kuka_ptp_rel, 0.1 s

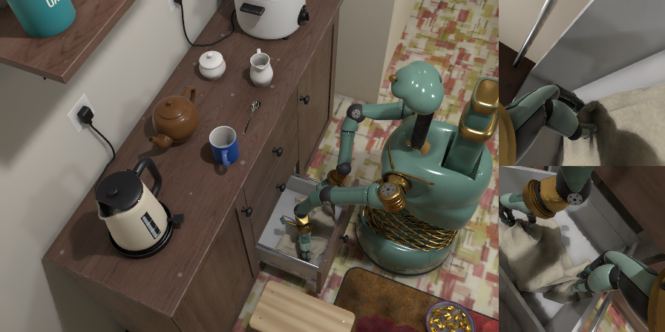R joints 88 -13 46 89 55 47 -63, 323 73 226, -25 4 -97, 95 20 -24, 0, tips 12 34 106, 17 41 105, 2 39 106. L joints 67 3 1 42 142 54 -29, 336 286 121, -3 -3 -100, 56 -83 1, 26, tips 13 -20 105, 17 -58 106, 3 -59 106. Torso joints 153. Camera 16 1059 2068, 30 -46 -84, -90 -42 -10

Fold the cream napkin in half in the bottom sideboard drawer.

L: GRIP(19.4)
L: SET_thumb({thumb_x -0.1, thumb_y -4.9, thumb_z 0.0})
L: SET_index({index_x 0.0, index_y 6.0, index_z 0.0})
L: SET_middle({middle_x 0.0, middle_y 5.0, middle_z 0.0})
